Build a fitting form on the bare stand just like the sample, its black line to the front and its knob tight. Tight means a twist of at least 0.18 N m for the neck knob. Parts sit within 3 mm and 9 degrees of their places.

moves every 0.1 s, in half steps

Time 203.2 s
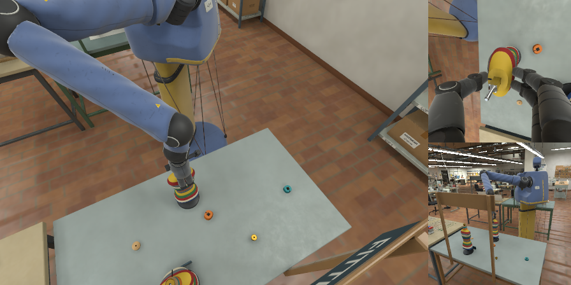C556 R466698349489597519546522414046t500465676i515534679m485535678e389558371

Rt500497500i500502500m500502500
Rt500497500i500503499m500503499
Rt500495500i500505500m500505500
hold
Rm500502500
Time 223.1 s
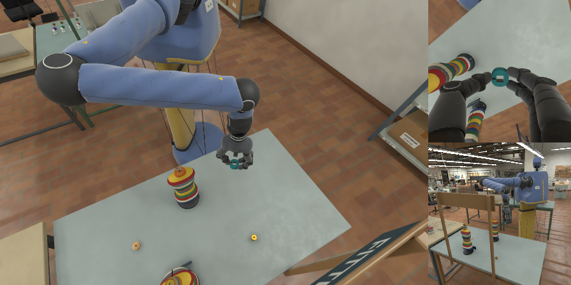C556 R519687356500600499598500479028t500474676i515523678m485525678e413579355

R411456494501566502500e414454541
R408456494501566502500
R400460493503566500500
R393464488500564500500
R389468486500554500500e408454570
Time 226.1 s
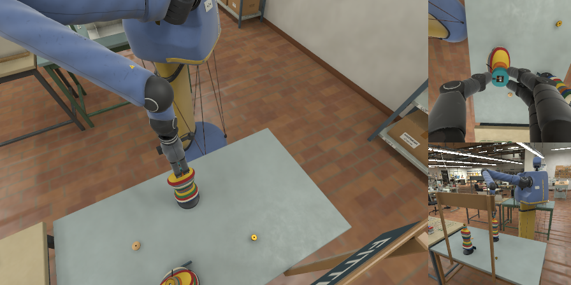C556 R465684350501600500545499411028t500474676i515523678m485525678e372553386

R500512503
R503514503
R503514503
hold
hold
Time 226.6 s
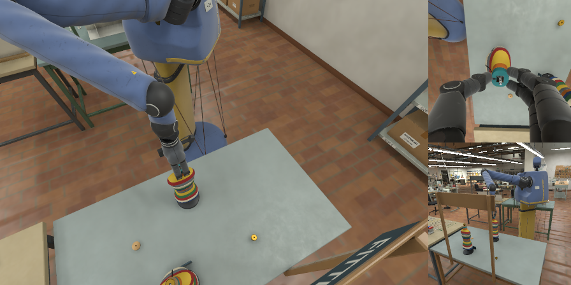C556 R465687350501600500545499411028t500474676i515523678m485525678e372554384

hold
Rt500512497i500491498m500491498
Rt500495504i500505503m500505503
Rt500470508i500528507m500531506
Rt500451505i500553503m500551503
Rt500446497i500556497m500547499
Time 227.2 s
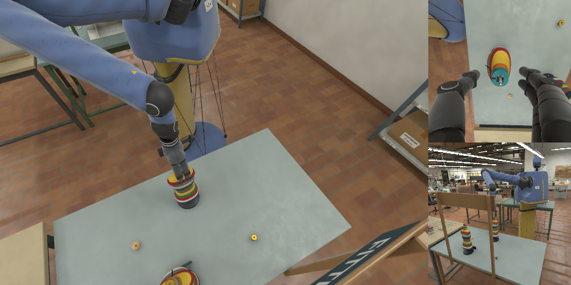C556 R465687350501600500545499411105t500436684i515562685m485564684e372554385

Ri500534495m500530495
Rt500482495i500519495m500520495
R500498503t500492497
Rt500495498i500505498
R498492501t500505499i500495499m500494499
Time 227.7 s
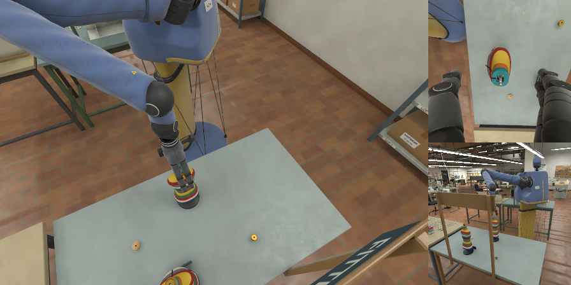C556 R465687350501600500545499411152t500408677i515590679m485590679e372554385

R495476497t500512499i500489499m500489499
R480462483500496500500i500489499m500490499
R454458455500486500500t500509499i500490499m500490499e482480525
R431470430500474500500t500507500i500488500m500488500e481482527
R420502421500460500500t500507500i500488500m500488500e489490515
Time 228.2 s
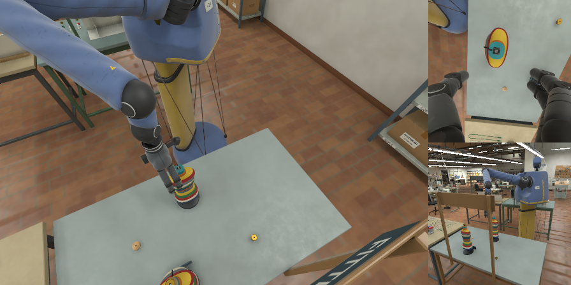C556 R453680338501600500559499419123t500425677i515570678m485570678e368549391

R417534418500446500500t500506500i500487500m500488500
R424560426498438501500t500507500i500488500m500488500
R434578435498434501500t500507500i500488500m500488500
R442588441498434501500t500508500i500488500m500488500
R445594447496434501500t500509500i500488497m500488498
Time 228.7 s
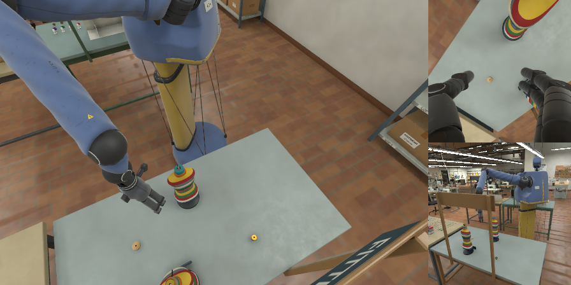C556 R434700318501600502595500467093t500436677i515551678m485552678e373550386

R449596452496434501500t500510500i500488492m500488492e539534454
R450598450496434501500t500510500i500487485m500488487e547542447
R452602449497434500500t500510500i500489486m500489485e556544442
R453604451497434500500t500510497i500496493m500496493e562548440
R456604454496432501500t500512489i500498496m500497495e565556440
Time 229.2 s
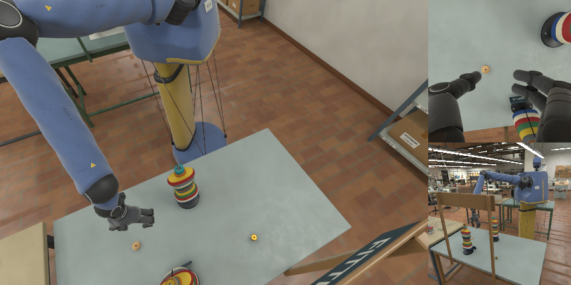C556 R420729303501600502595499531060t500453675i515534662m485535662e385559373

R457604455496436501500t500512485e567568440
R458606457496444501500t500510490m500499499e573578441
R464606460496454501500t500505501i500497499m500497499e573584446
R474594472496472501500t500498502i500500501m500500499
R485576482497486500500t500501495i500501501m500501500
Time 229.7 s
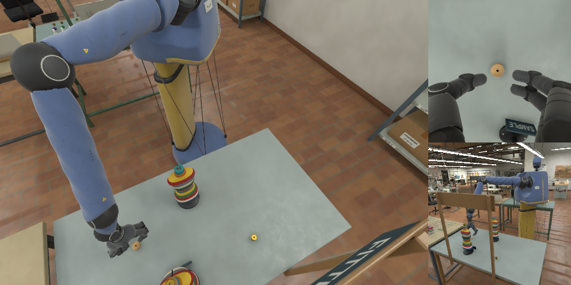C556 R410757292500600501574499567047t500463665i515533660m485533660e403577359

R492552491t500501497i500499500m500499500
R499530498t500499499i500501500m500501501
R500510503t500501497
Ri500501500m500501500
hold
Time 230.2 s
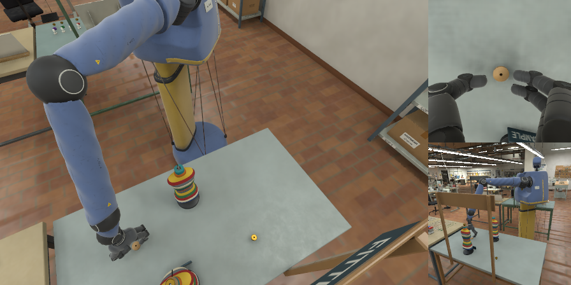C556 R409763291500600500573500568046t500465659i515533660m485533660e408583357

hold
hold
hold
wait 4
R497498503
hold
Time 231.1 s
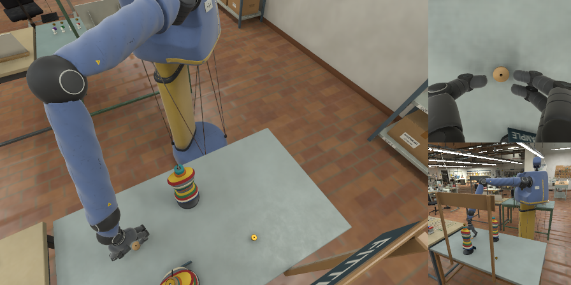C556 R409764291500600500573500568045t500466658i515533660m485534660e408583356

hold
R503508503
R503520503
R503524503
R501520502
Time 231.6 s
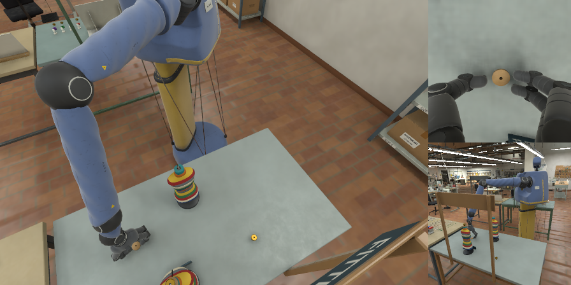C556 R409769291500600501573500568046t500466658i515533660m485534660e411587355

R501514502
R500508503t500506500i500496500m500496500e531522490
Rt500514500i500488500m500488500e526516494
R500498506498500501500i500488500m500488500
R501496504t500506500i500492500m500492500
